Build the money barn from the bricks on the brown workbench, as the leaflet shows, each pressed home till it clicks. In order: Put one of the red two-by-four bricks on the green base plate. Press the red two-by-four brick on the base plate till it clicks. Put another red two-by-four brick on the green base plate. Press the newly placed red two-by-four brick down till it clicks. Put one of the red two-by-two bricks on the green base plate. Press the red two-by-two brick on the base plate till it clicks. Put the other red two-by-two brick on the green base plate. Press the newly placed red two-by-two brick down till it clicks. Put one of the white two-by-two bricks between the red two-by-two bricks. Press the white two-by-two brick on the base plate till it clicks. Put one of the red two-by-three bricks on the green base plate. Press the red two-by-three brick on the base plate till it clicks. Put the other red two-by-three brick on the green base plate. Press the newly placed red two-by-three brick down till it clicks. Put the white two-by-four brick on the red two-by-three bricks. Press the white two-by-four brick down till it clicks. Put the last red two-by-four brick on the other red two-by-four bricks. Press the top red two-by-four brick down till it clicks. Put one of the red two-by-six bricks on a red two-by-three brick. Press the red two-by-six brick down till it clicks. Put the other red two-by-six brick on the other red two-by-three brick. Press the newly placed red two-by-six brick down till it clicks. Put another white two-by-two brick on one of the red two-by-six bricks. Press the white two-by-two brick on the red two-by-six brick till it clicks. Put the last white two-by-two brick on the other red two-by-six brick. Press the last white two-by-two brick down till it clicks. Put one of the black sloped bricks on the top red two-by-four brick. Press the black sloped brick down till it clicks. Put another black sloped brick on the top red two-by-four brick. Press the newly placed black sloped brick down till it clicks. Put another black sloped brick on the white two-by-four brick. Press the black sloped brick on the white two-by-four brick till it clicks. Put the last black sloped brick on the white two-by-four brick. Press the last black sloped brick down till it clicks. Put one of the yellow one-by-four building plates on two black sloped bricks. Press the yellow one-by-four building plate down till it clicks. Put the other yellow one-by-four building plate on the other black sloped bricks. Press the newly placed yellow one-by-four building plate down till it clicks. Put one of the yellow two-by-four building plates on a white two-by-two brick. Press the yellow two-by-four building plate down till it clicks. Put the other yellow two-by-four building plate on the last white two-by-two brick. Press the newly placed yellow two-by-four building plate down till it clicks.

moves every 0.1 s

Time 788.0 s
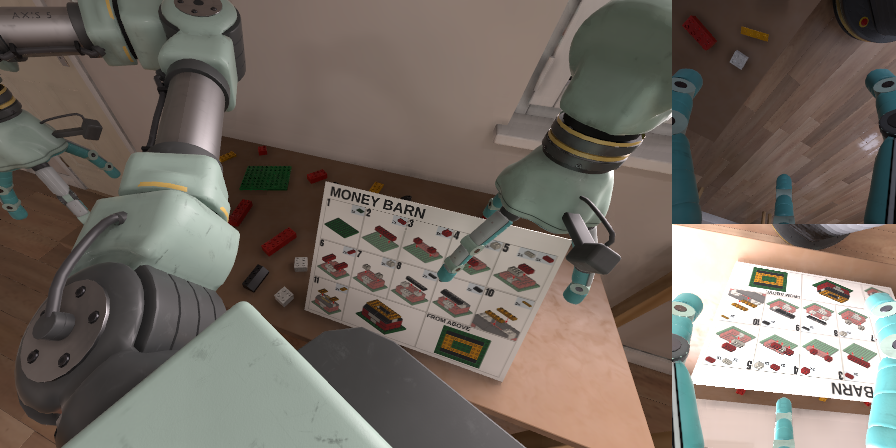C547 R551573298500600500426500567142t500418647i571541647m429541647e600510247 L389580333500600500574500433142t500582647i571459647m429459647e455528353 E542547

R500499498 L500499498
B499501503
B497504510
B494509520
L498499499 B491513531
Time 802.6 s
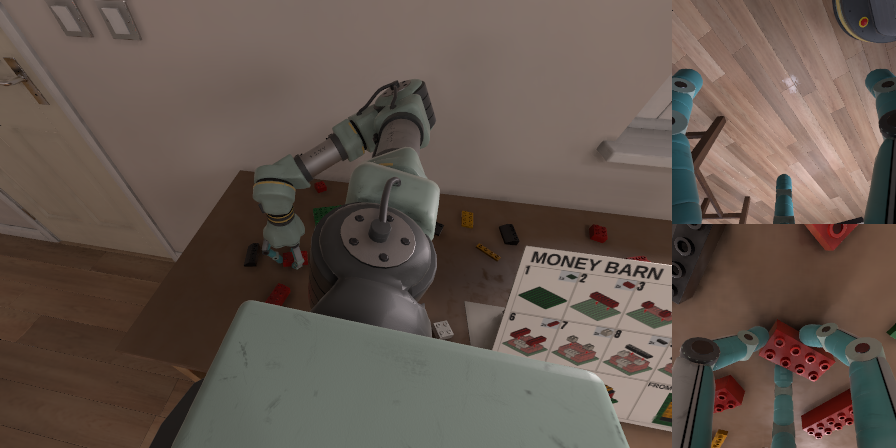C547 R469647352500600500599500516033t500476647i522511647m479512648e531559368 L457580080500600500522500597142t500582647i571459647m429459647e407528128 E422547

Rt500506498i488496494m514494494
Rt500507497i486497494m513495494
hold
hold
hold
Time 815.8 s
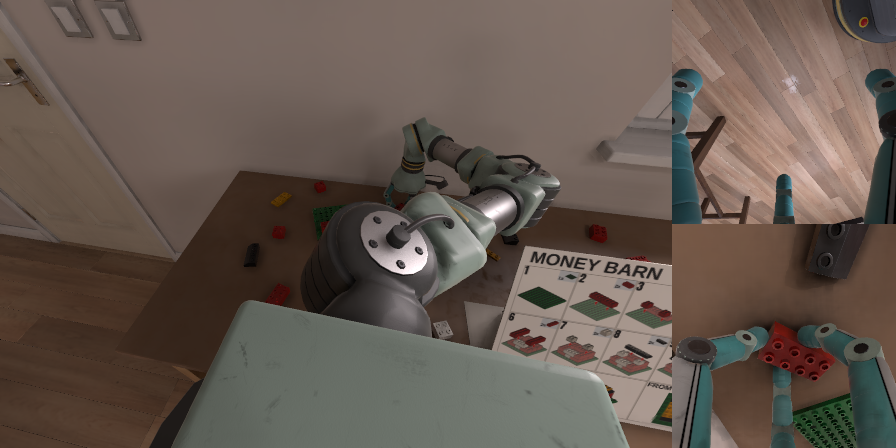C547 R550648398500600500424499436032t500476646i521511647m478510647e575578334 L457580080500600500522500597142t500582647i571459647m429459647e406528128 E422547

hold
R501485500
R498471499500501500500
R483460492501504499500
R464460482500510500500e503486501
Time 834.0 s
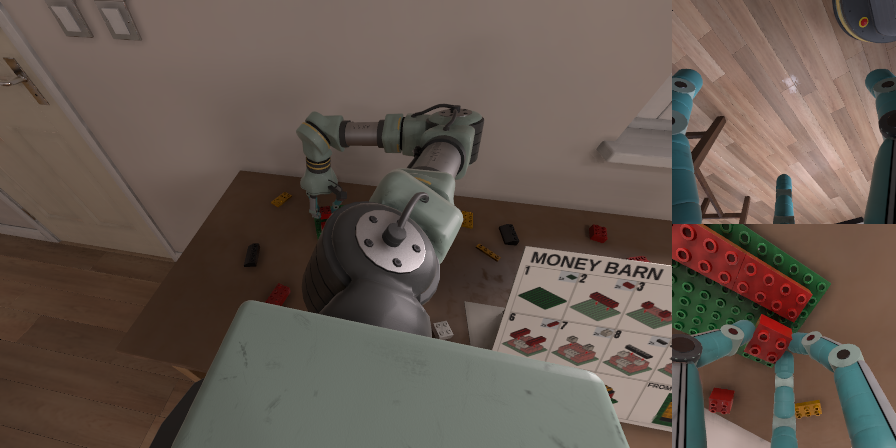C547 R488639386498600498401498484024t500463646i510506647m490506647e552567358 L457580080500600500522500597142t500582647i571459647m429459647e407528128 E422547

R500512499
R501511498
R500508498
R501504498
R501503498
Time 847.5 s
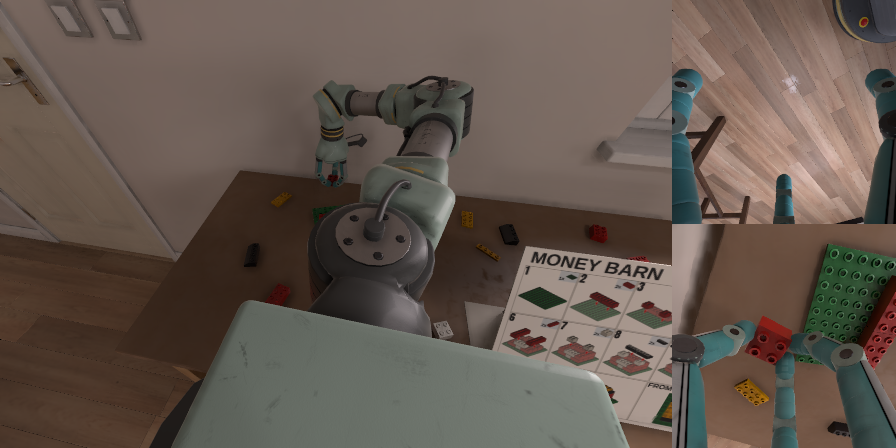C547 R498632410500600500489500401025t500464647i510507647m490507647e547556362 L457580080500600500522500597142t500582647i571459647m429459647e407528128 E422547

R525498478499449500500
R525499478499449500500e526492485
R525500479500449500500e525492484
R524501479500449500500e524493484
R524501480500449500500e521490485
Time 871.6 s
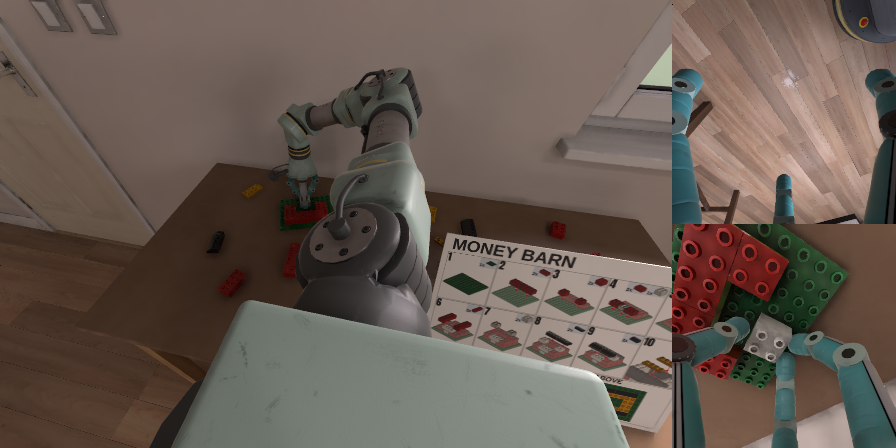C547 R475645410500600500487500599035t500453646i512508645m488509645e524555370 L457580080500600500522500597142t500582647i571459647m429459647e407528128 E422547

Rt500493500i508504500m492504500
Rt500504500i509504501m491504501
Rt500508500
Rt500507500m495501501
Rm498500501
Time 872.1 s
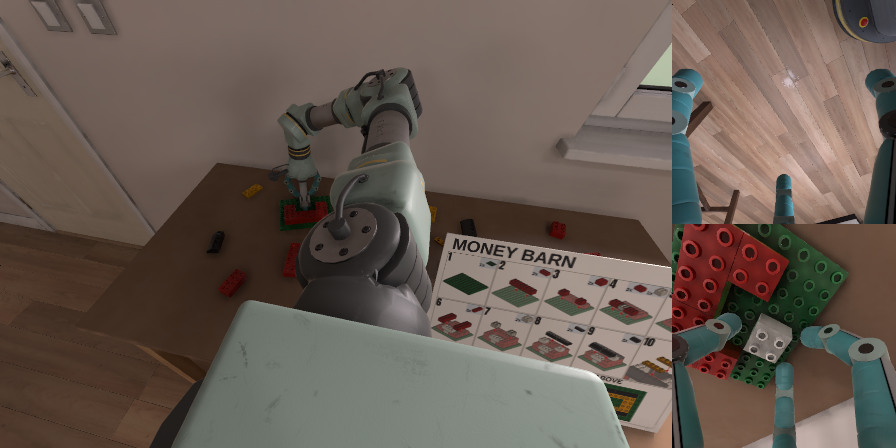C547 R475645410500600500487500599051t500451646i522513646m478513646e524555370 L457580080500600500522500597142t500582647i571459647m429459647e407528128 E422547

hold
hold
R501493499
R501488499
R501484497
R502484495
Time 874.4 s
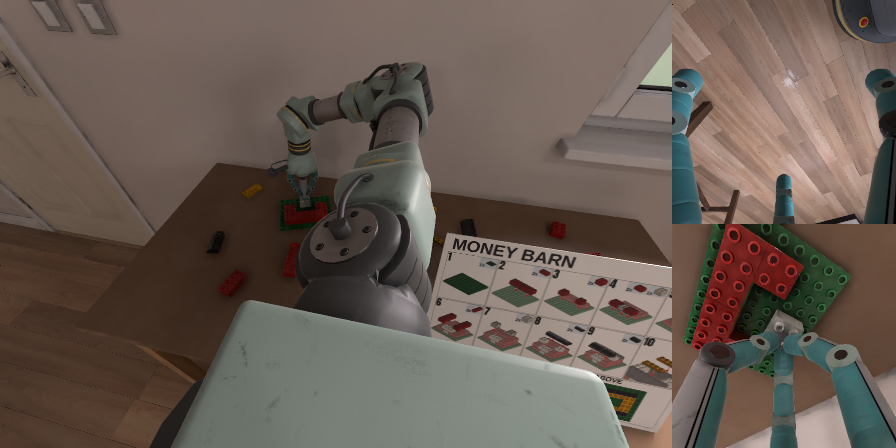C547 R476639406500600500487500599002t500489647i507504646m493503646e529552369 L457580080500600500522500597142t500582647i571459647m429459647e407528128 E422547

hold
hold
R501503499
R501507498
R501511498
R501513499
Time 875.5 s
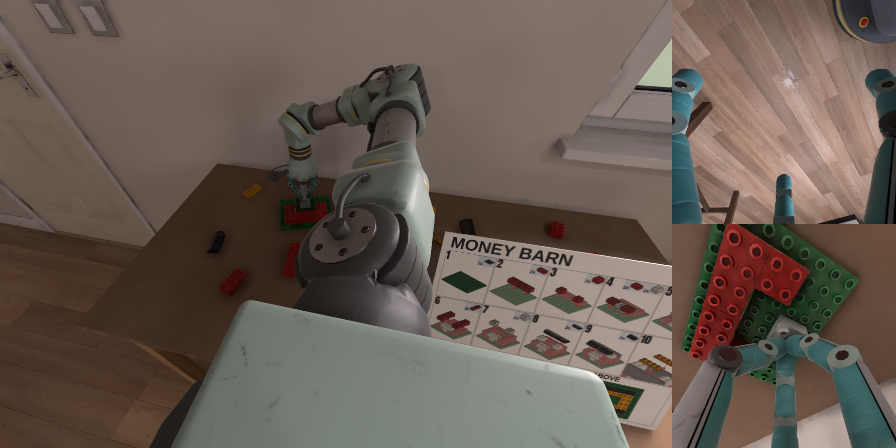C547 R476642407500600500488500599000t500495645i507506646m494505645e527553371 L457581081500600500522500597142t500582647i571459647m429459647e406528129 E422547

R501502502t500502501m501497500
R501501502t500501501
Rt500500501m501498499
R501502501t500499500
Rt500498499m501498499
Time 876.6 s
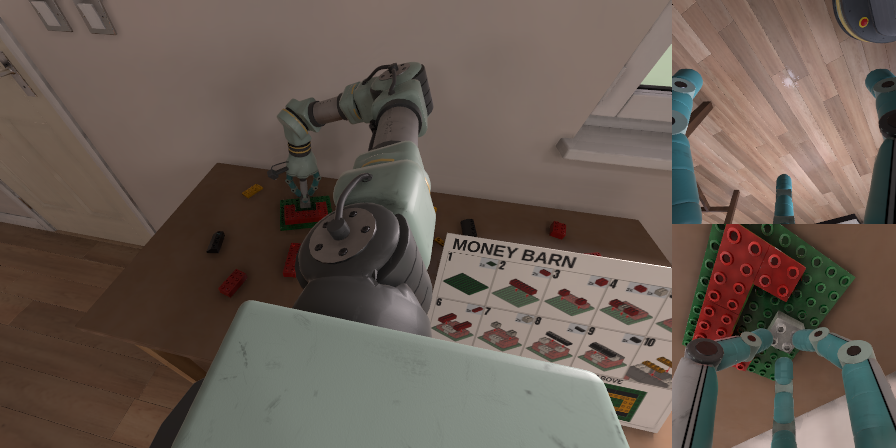C547 R476639406500600500487500599030t500477647i519511647m479512647e529552369 L457580080500600500522500597142t500582647i571459647m429459647e407528128 E422547

R501455499t500478500i520512500m481511500
R501457499m491505500e511496497
R501467499t500493500
hold
R501491500
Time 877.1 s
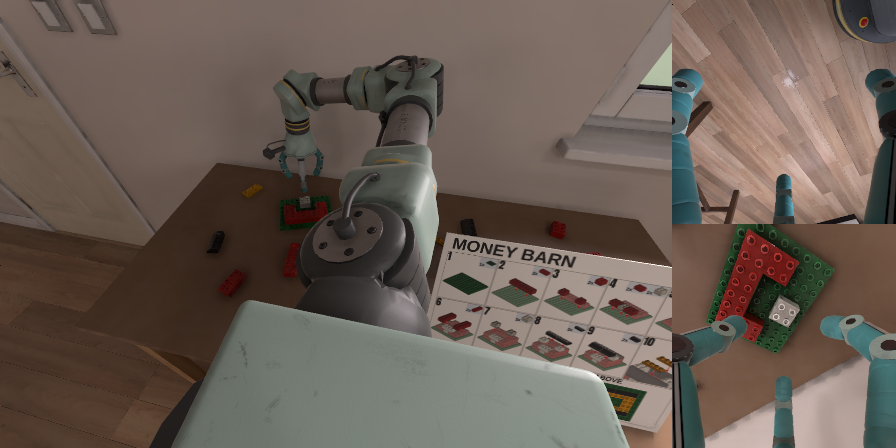C547 R476624406500600500487500599074t500455647i538522647m461522646e533550368 L457580080500600500522500598142t500582647i571459647m429459647e407528128 E422547

hold
hold
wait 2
R500495499e498497501 L501496499e499496501
R500488499e498490501 L501488499e499489501
R500478499e499480500 L501479499e499480501
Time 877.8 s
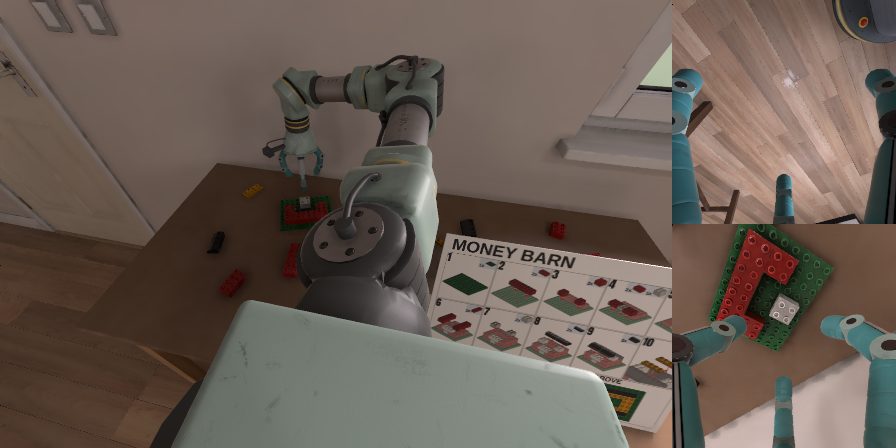C547 R476623406500600500487500599074t500455647i539522647m461522646e533550367 L457580080500600500522500598142t500582647i571459647m429459647e407528128 E422547

R501470499e499474500 L501471499e500473501
R502467499e500472500 L501468499e500470502
R501468499e499473500 L501469499e500471502
R501471499e499475500 L501472499e500473501
R500474499e498475501 L501474500e499475501
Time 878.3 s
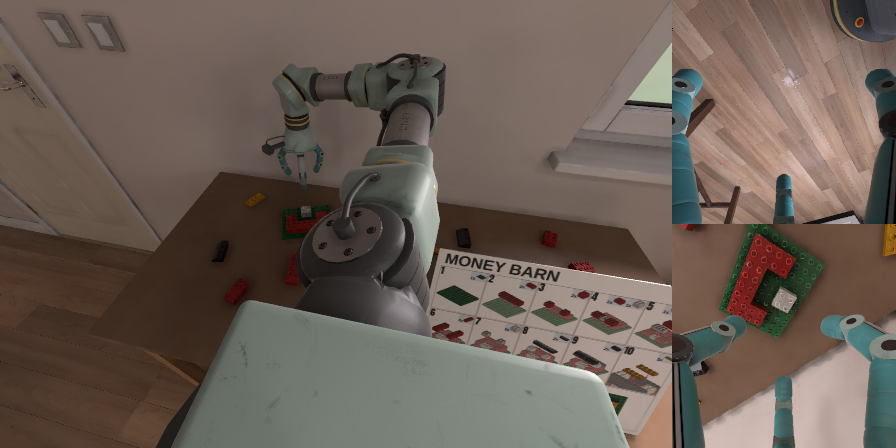C547 R476622406500600500487500599074t500455647i539522647m461522646e533549367 L457578080500600500522500598142t500582647i571459647m429459647e407527128 E422547

R500473500e498474501 L501474500e499474501
R501472500e498473501 L501473499e499474501
R501473500e499474500 L501474499e499474501
R501475499e499475500 L501475499e499475501
R501480499e498476501 L501481499e498479500
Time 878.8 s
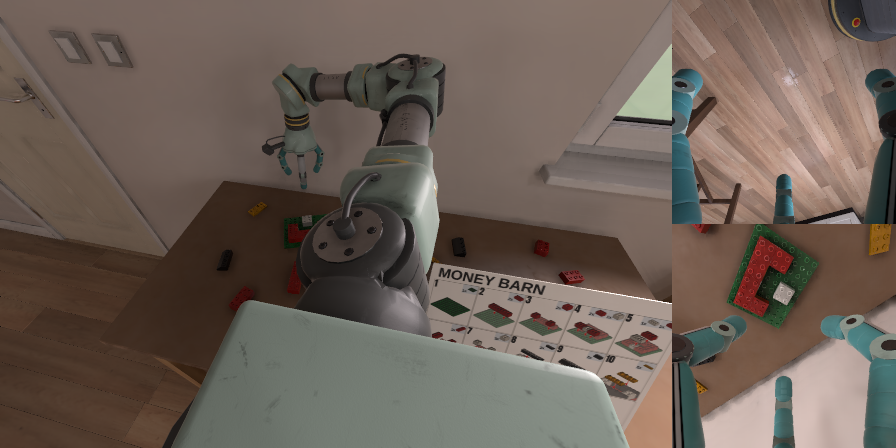C547 R476622406500600500487500599074t500455647i539522647m461522646e533550367 L457578080500600500522500597142t500582647i571459647m429459647e407527128 E422547

L501489499
R501494499
hold
L501499499
hold
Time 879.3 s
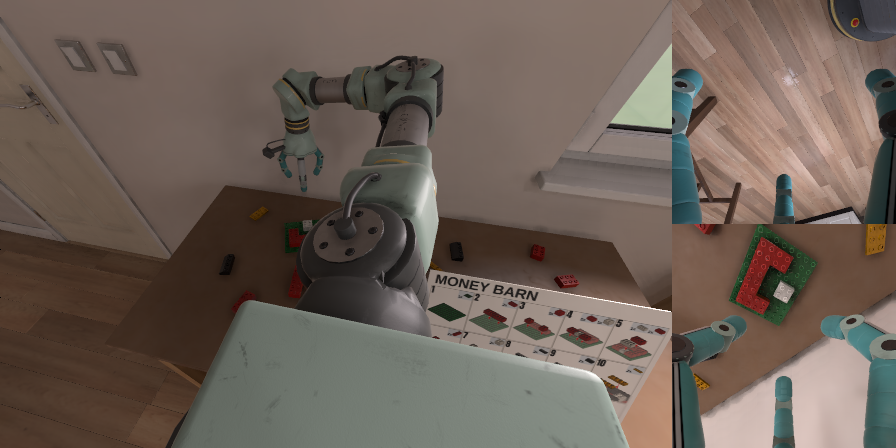C547 R476624406500600500487500599074t500455647i539522647m461522646e533550367 L457580080500600500522500598142t500582647i571459647m429459647e407528128 E422547

hold
hold
B497500500
B489500500
B477500500
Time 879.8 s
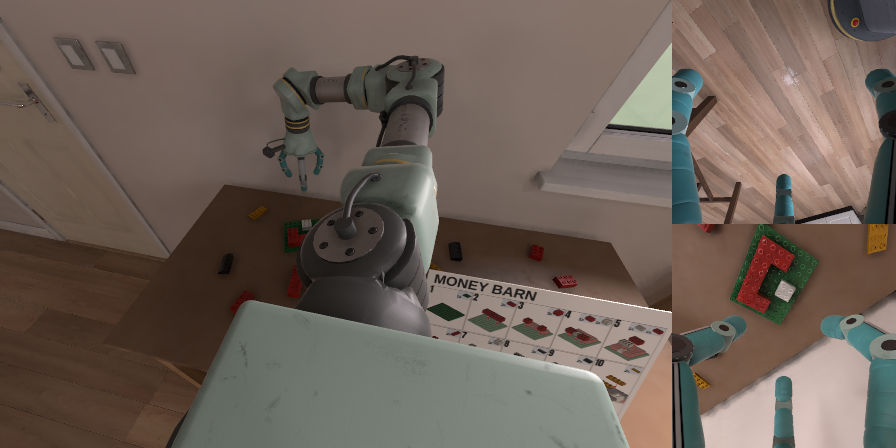C547 R477624406500600500487500599074t500455647i539522647m461522646e534550367 L457580080501600500522500597142t500582647i571459647m429459647e408528127 E422547

B464500501
B453500501
B443500501
B436501500
B431501501
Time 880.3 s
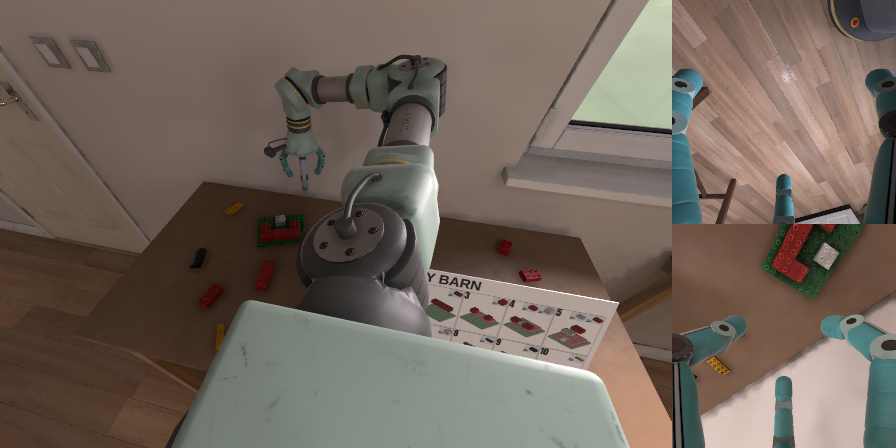C547 R477623406500600500487500599074t500455647i539522647m461522646e531550368 L458580080500600500522500598142t500582647i571459647m429459647e404528127 E422547

B429500501
B429500501
B431500501
B436501501
B443500501
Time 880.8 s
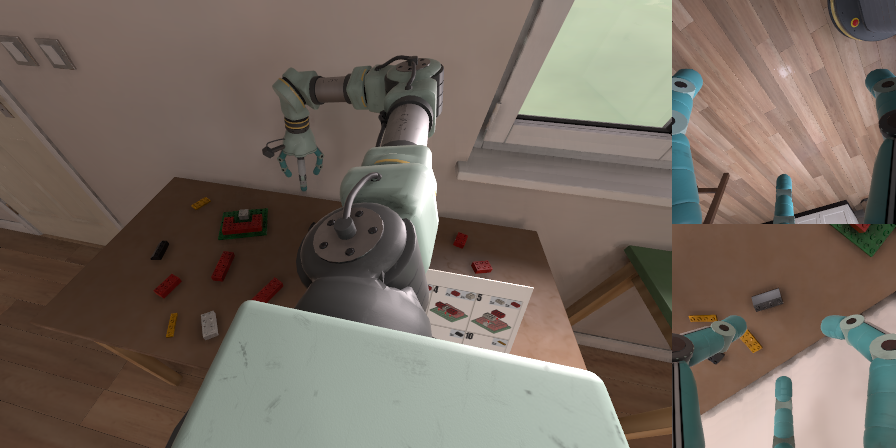C547 R475624406500600500487500599074t500455647i539522647m461522646e529550368 L457580080500600500522500598142t500582647i571459647m429459647e403528128 E422547

B453500500
B463500500
B476500500
B488500501
hold
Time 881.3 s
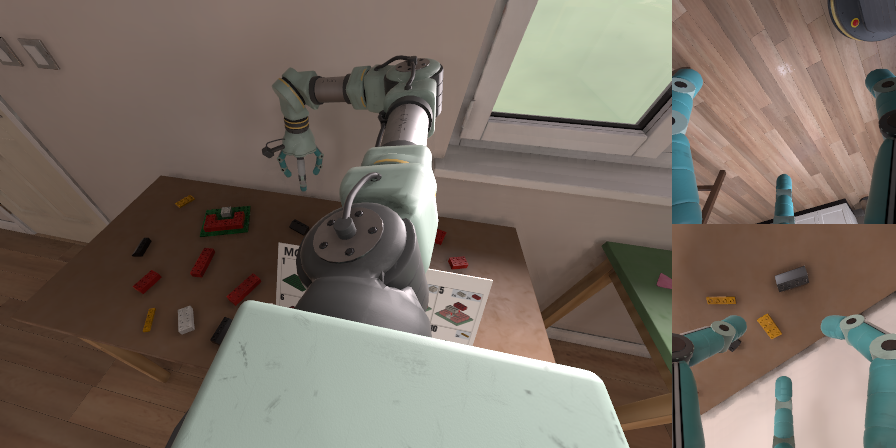C547 R475623406499600500487500599074t500455647i539522647m461522646e531550368 L456580080500600500522500598142t500582647i571459647m429459647e405528128 E422547

hold
hold
hold
hold
hold
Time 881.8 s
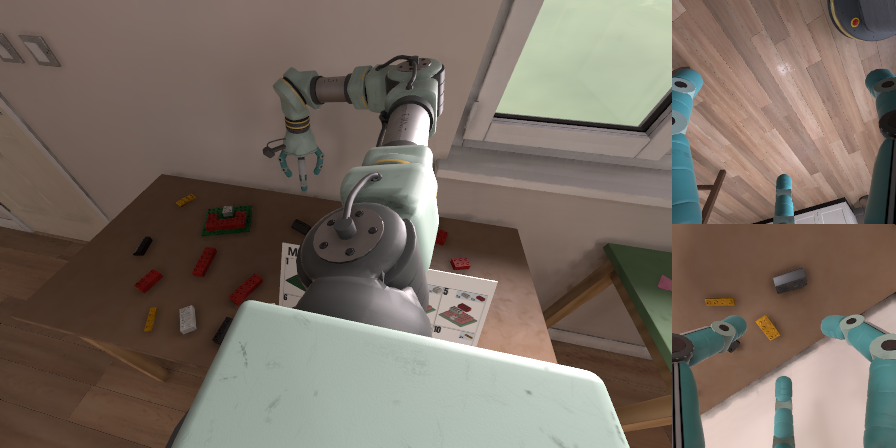C547 R476624406500600500487500599074t500455647i539522647m461522646e533550367 L457580080500600500522500597142t500582647i571459647m429459647e407528127 E422547

hold
hold
hold
R510491498500501500500t500501500i499500500m501500500
R524483497500503500500
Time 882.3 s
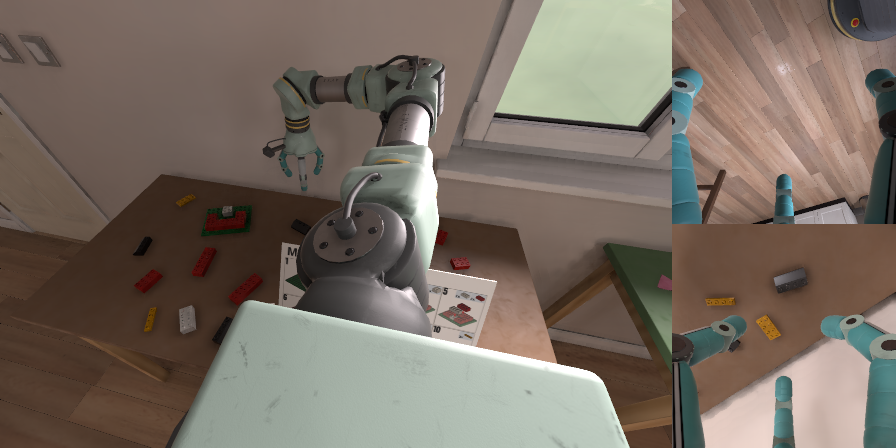C547 R477623406500600500488500599073t500455647i538522647m461522646e534550367 L457580080500600500522500597142t500582647i571459647m429459647e407528128 E422547

R546481495500506500500
R562485493500509500500
R575494492500512500500e554487473
R580500491500513500500
R581506491500513500500
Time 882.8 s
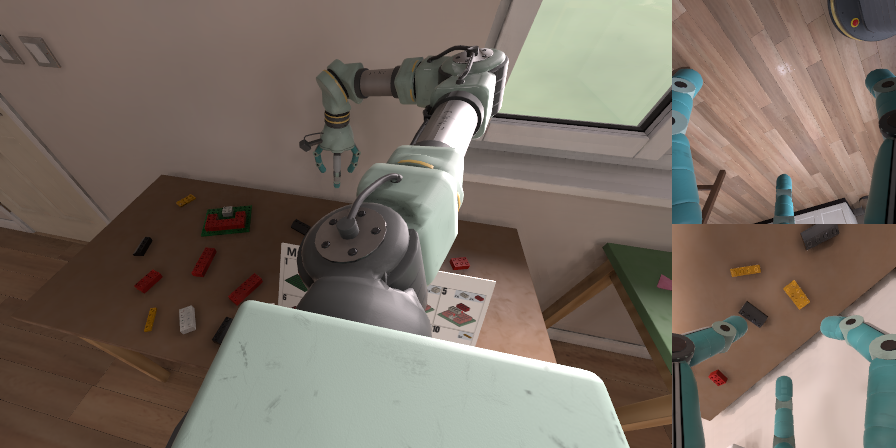C547 R503619403500600500502500600073t500456647i538522647m462522646e552544358 L457580080500600500522500597142t500582647i571459647m429459647e407528128 E422547

R581510491500513500500e548496466
R580514492500513500500e543499466
R580516492500513500500e539504467
R580519492499513500500e535505467
R580521492500513500500e531509470
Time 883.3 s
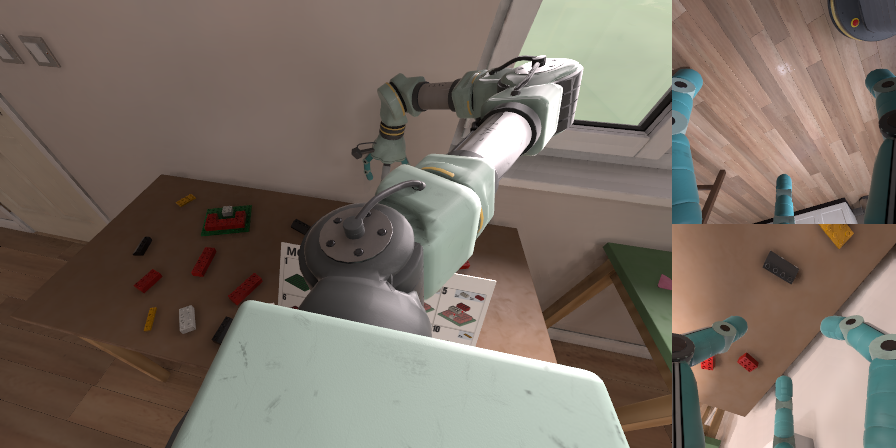C547 R536625400500600500521500598073t500456647i538522647m462522646e570543344 L457580080500600500522500598142t500582647i571459647m429459647e406528128 E422547

R578524492500513500500e527512472
R577528492500513500500e524516473
R575531492500513500500e520522477
R573535492500513500500e516527482
R570541493500513499500e511532486 Le500499500
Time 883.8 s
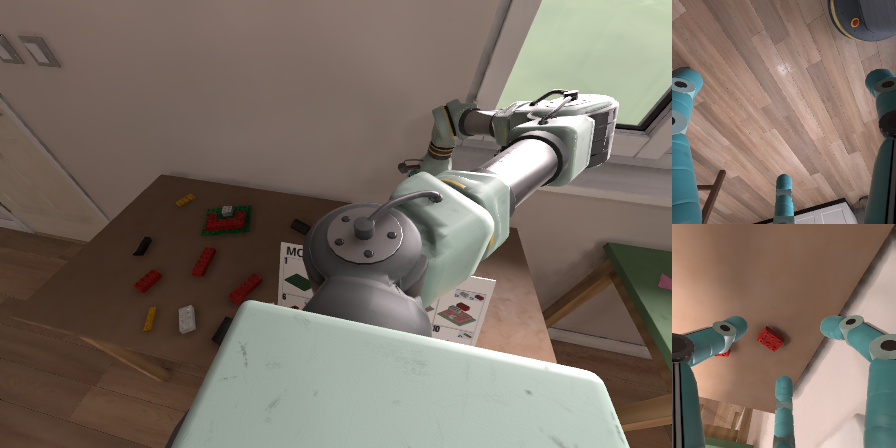C547 R567638396499600500539500592073t500456647i538522647m462522646e579551334 L457580080500600500522500597142t500582647i571459647m429459647e406528128 E422547

R565546493500512499500e506537490
R555551494500512499500
R543552495500511499500
R527547497500509499500
R515538498500507499500
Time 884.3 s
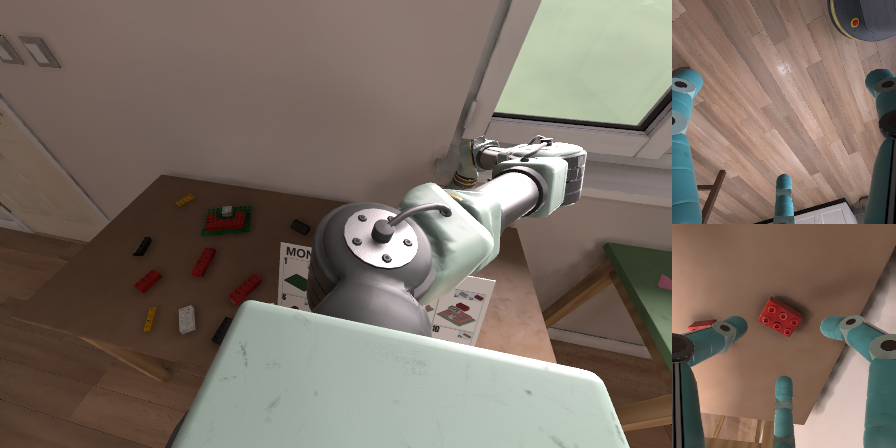C547 R587659394500600500553501585073t500456647i538522647m462522646e579567332 L456580080500600500522500597142t500582647i571459647m429459647e406528128 E422547

R506524499
hold
hold
hold
R500498500
R499499501501499500500
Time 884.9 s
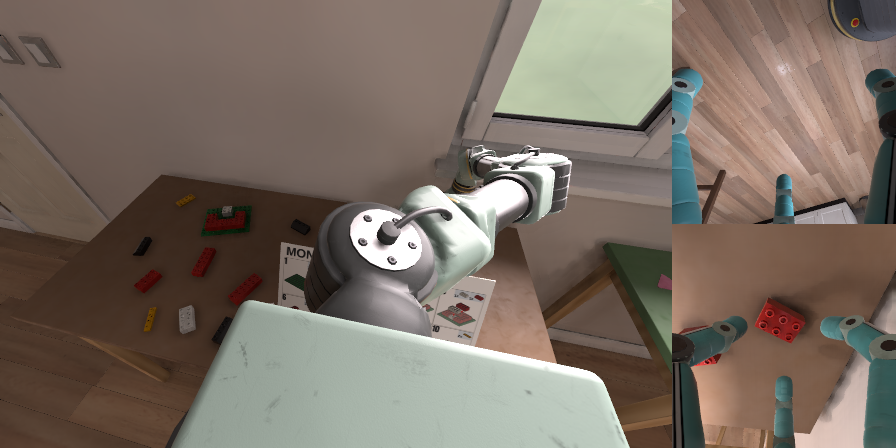C547 R588664394500600500555500584073t500456647i538522647m462522646e577572333 L456580080500600500522500597142t500582647i571459647m429459647e406528128 E422547

R499499501
hold
hold
hold
R509488494500505500500
R518476489500512500500
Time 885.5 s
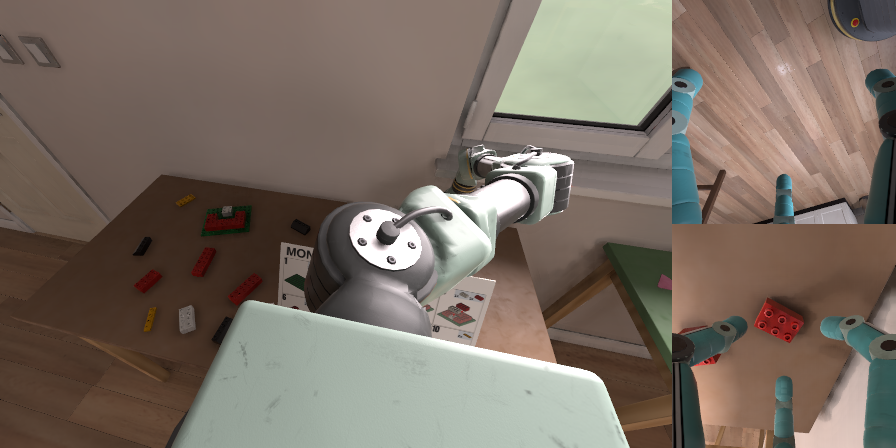C547 R588662394500600500556499583073t500456647i538522647m462522646e578572332 L457580080500600500522500597142t500582647i571459647m429459647e406528128 E422547

R532460481500523500500
R540450475500533501500e523469472
R547443471500541501500
R549440469500545501500
R550439469500547500500e512447477
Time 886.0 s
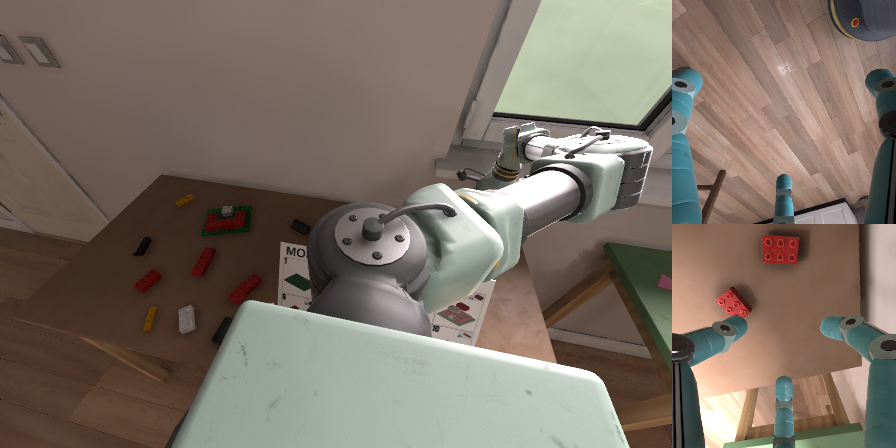C547 R605641383500600500589500545073t500456647i538522647m462522646e586558322 L456580080500600500522500597142t500582647i571459647m429459647e406528128 E422547

R550439469500547500500e505439488
R550439470499547500500e495434497
R551439470500547500500e492443500
R550439469500547500500e491455501
R546443470500547500500e492468500
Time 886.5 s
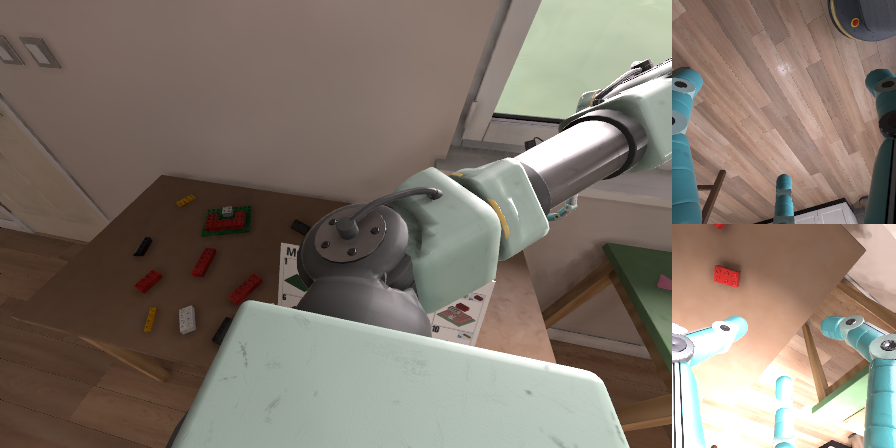C547 R626617370500600500598500479073t500456647i538522647m462522646e586535318 L456580080500600500522500597142t500582647i571459647m429459647e406528128 E422547

R528463478500547500500e494478500
R505489490500547500500e495485501
R479521506500547500500e494492507
R461542518500547500500
R450555527500548500500 L500499501
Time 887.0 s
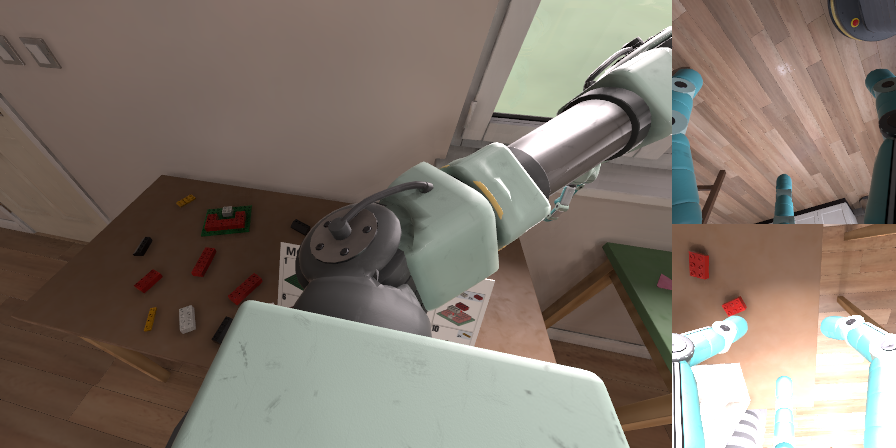C547 R623618369500600500563500422073t500456647i538522647m462522646e583529320 L456580080500600500522500597142t500582647i571459647m429459647e406528129 E422547

R448559530500548500500
R448559530500548500500
R449559529500548500500
R449559529500548500500
R450558529500547500500e481536533
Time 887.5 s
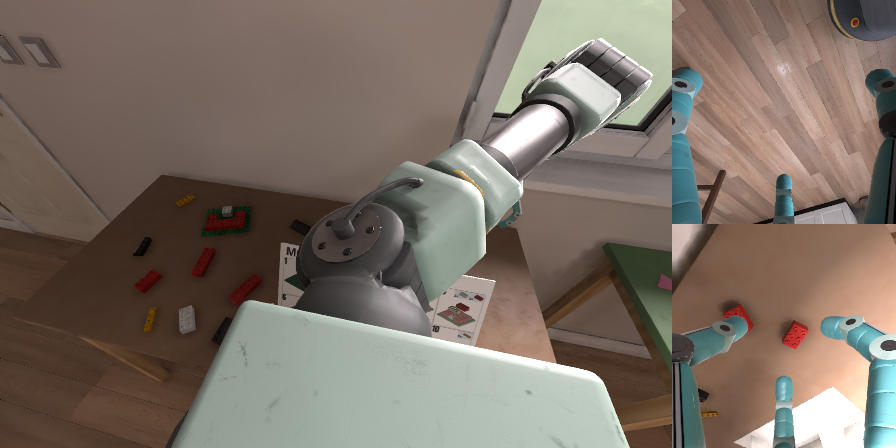C547 R602643382500600500499500400073t500456647i538522647m462522646e576537335 L457580080500600500522500597142t500582647i571459647m429459647e406528128 E422547

R452556528501546500500e486542526
R457550525501544500500e492544516
R465542520501536500500e495540510
R474532515500526500500e496535504
R484519509500514500500e498524503
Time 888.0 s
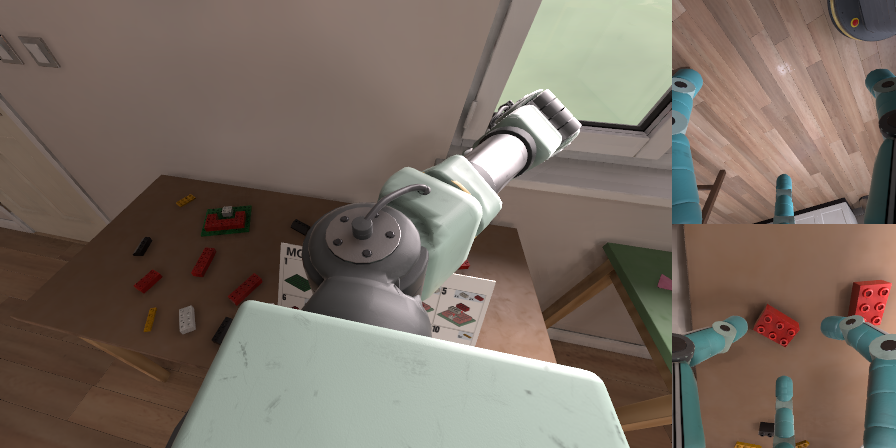C547 R587663391499600500449500414073t500456647i538522647m462522646e572554342 L457580080500600500522500597142t500582647i571459647m429459647e406528128 E422547

Re499511500
hold
hold
hold
hold
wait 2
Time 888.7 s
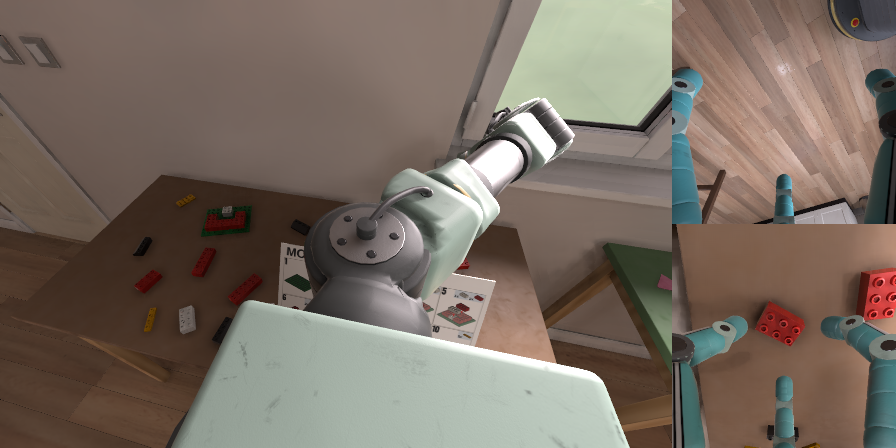C547 R586664392500600500446500416073t500456647i538522647m462522646e572557342 L457580080500600500522500597142t500582647i571459647m429459647e406528128 E422547

R501499500
hold
R501500500
hold
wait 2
R500503499e502506498
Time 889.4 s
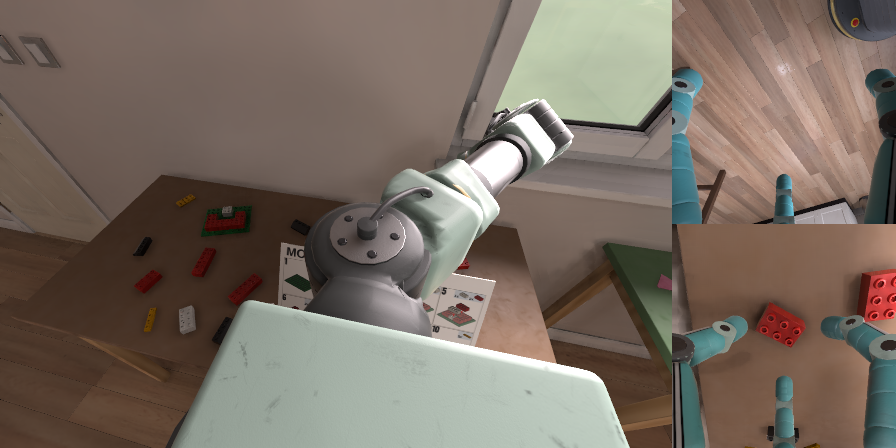C547 R586664392500600500446500416073t500456647i538522647m462522646e572557342 L457580080500600500522500597142t500582647i571459647m429459647e406528128 E422547

R500509499e503513495
R500517499e505525492
R500523500e503532492
R500524500e502534492
R500520500e500528494
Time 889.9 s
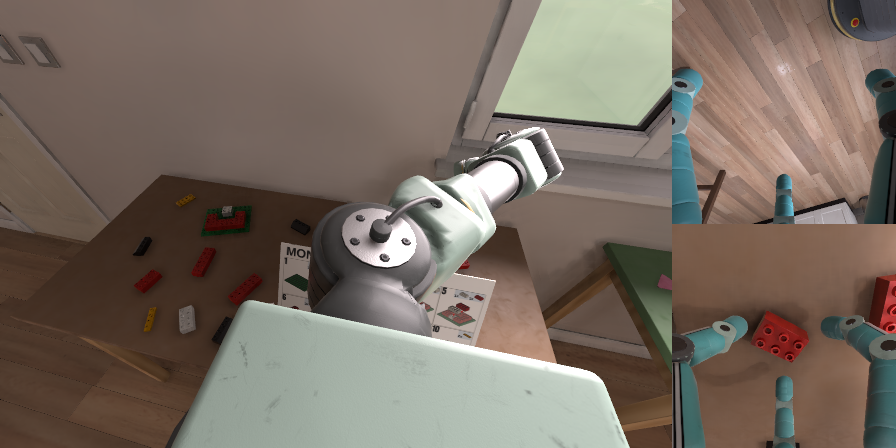C547 R586672392499600500446500416073t500456647i538522647m462522646e573567340 L457580080500600500522500598142t500582647i571459647m429459647e406528128 E422547

R500512499e500517496
hold
hold
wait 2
Rt500508500i491494501m508495502
hold
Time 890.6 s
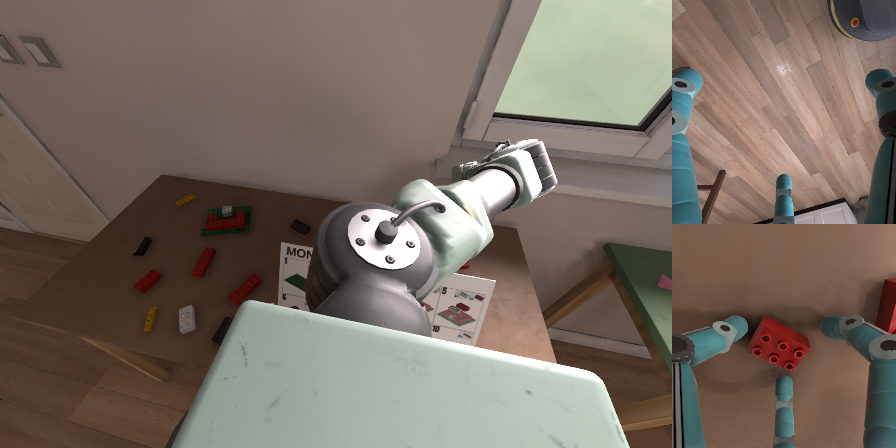C547 R586674392500600500446500416070t500457647i537522647m463522647e573571339 L457580080500600500522500597142t500582647i571459647m429459647e406528128 E422547

Rt500507500i491494501m509495501
Ri490494500m510494500
Ri490494499m511494499
Rm509495499
hold
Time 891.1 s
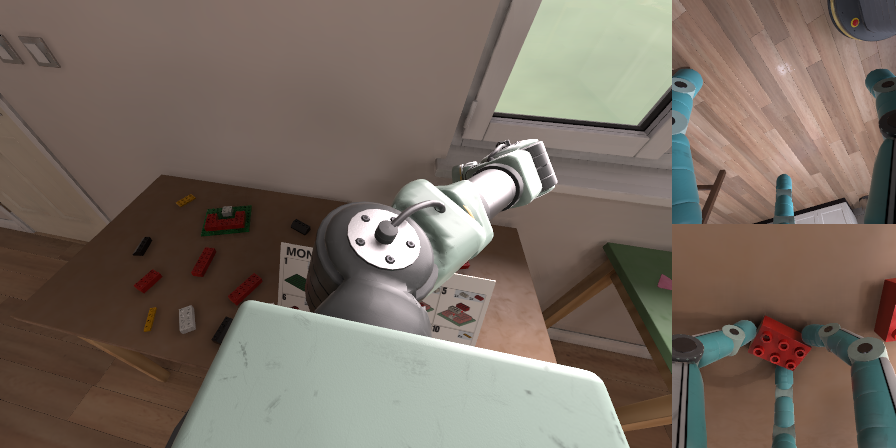C547 R586674392500600500446500416043t500464647i523513647m477513647e573571339 L457580080500600500522500597142t500582647i571459647m429459647e406528128 E422547

Ri496498499m505497499
Ri494498498m507496498
Rt500501500i491497498m509495497
Ri489497496m511495495
Rt500503500i488497496m512495495
Rt500504499i487498495m514496494
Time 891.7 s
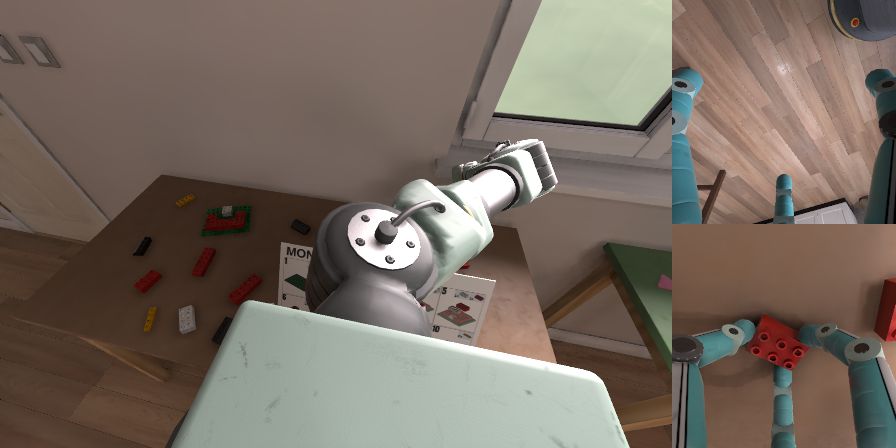C547 R586674392500600500446500416041t500463647i521511647m478511647e573571339 L457580080500600500522500597142t500582647i571459647m429459647e406528128 E422547

hold
R500492500
R500480500e508487494
R497462500e512470493
R491446500500499500500e513454491
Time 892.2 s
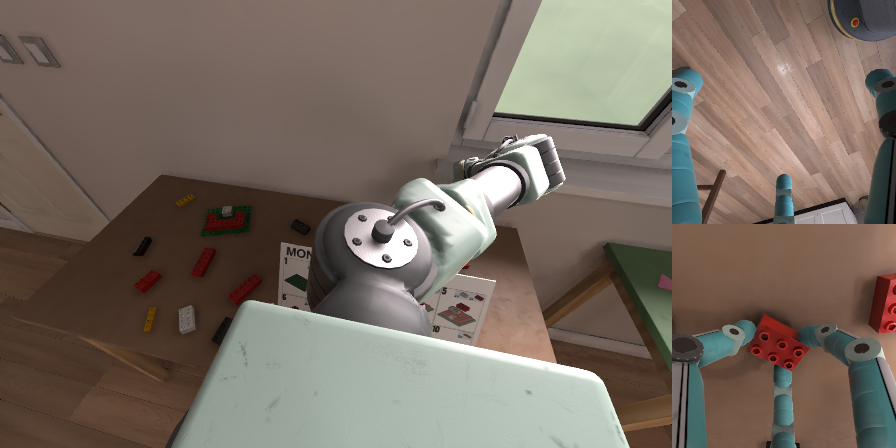C547 R586669392500600500446500416040t500464647i521511647m478511647e575567337 L457580080500600500522500597142t500582647i571459647m429459647e406528128 E422547

R478437501500497500500
R462437503500493500500
R447444504500490500500
R436453505500488500500
R430460505500488500500
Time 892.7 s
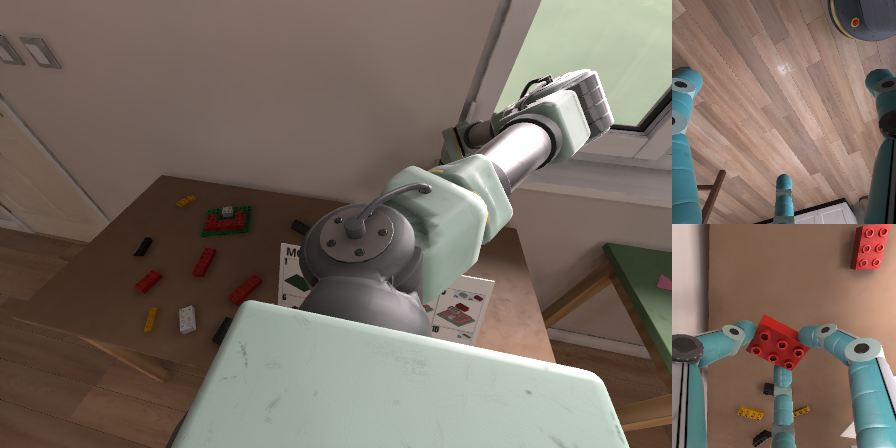C547 R570646394501600501455501411040t500464647i521511647m479511647e575544338 L457581080500600500522500597142t500582647i571459647m429459647e406528128 E422547

R427466505499488501500
R426471505499488501500
R425475505499488501500
R424478505500487501500e471487522
R423481505500487500500e470494523
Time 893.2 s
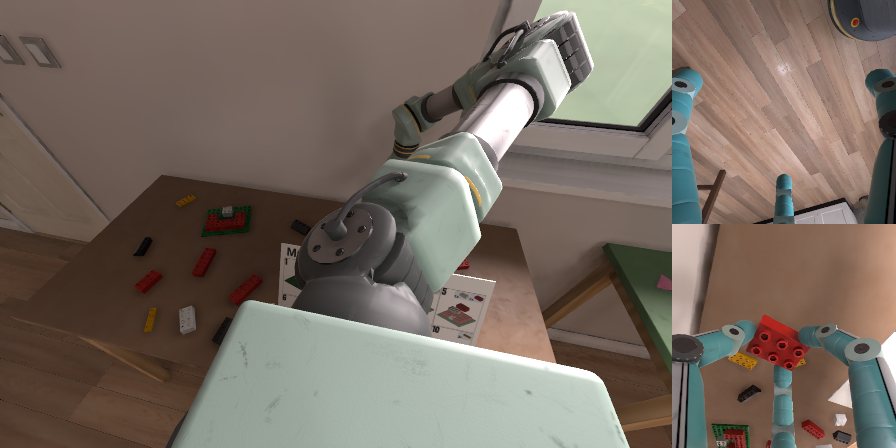C547 R539634396500600500471500404040t500464647i521511647m479511647e564532347 L457581080500600500522500597142t500582647i571459647m429459647e406528128 E422547

R422483505500487501500
R422486506500488500500
R422488506500488501500
R422491506500488500500
R422493505500487501500
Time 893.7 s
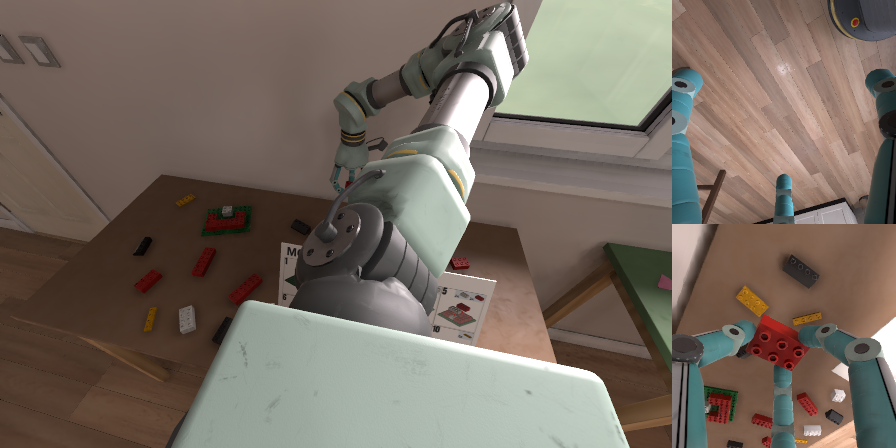C547 R507628399500600500489500401040t500464647i521511647m479511647e550532357 L457580080500600500522500597142t500582647i571459647m429459647e407528128 E422547

R421495505500487500500e456526527
R422499505500487501500
R423503506500488501500
R432510505500490501500
R444517504500493500500
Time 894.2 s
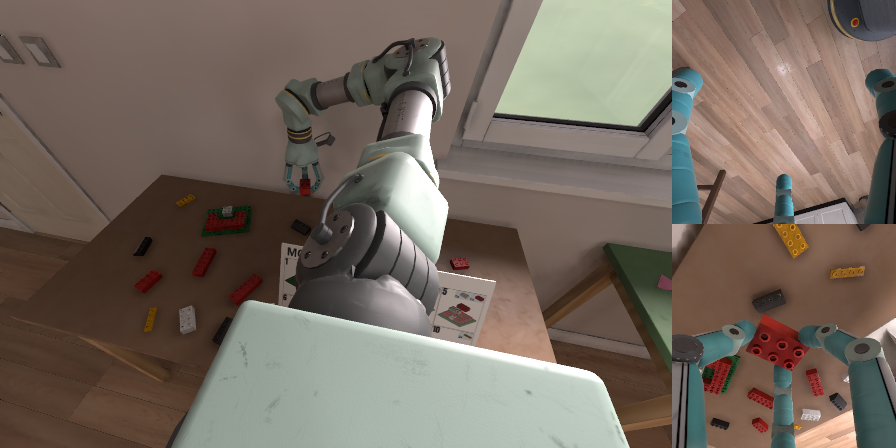C547 R474628402500600499507500400040t500464647i521511647m479511647e531545368 L457580080500600500522500597142t500582647i571459647m429459647e407528128 E422547

R463518502501495500500
R480512500
hold
hold
hold
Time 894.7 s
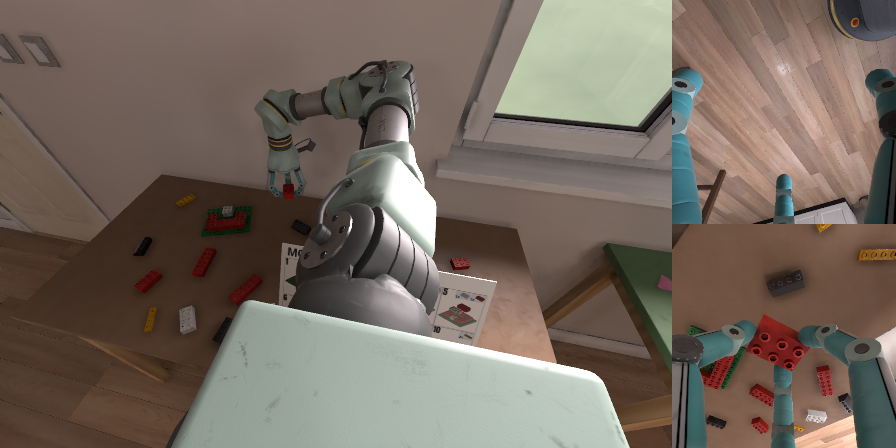C547 R465634403500600500511500401040t500464647i521511647m479511647e523552370 L457580080500600500522500597142t500582647i571459647m429459647e407528127 E422547

hold
hold
B505500500
B515500500
R500499500 B527500500
